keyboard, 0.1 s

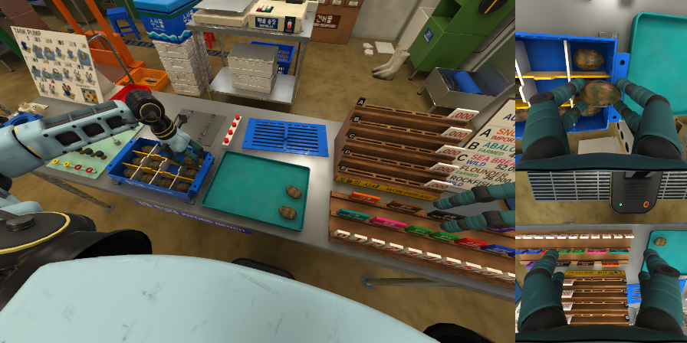R 359 261 70, 0 100 0, -97 0 25, 112, tips 19 -66 131, 19 66 131, -19 66 131, -19 -66 131. L -232 481 357, 17 99 3, 96 -16 -22, 41, tips 19 28 131, 19 -29 131, -19 -28 131, -19 27 131. Base. Camera 573, 0 84 54, 100 0 0

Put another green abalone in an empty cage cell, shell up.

L> a19 f2 w2 q1 l1 x4
